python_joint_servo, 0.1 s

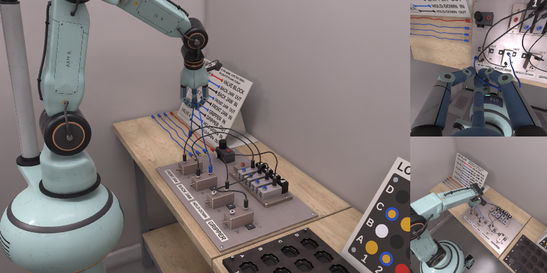R joints 9 2 118 22 51 102, 416 4 273, 16 25 -95, -54 -79 -30, 4, tips 0 -15 148, 7 4 146, -7 3 146. Torso joints 318. Camera -279 -1015 755, 53 73 -44, 81 -59 -2
arm.servo_j([0.159, 0.041, 2.053, 0.375, 0.886, 1.789])
arm.gripper.move(0.004)
arm.move_thumb(0.000, -0.015, 0.148)
arm.move_index(0.007, 0.004, 0.146)
arm.move_middle(-0.007, 0.003, 0.146)
torso.move(0.318)

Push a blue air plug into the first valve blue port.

arm.servo_j([0.186, 0.061, 2.007, 0.322, 0.905, 1.861])
arm.gripper.move(0.002)
arm.move_thumb(0.000, -0.014, 0.147)
arm.move_index(0.006, 0.004, 0.146)
arm.move_middle(-0.006, 0.003, 0.146)
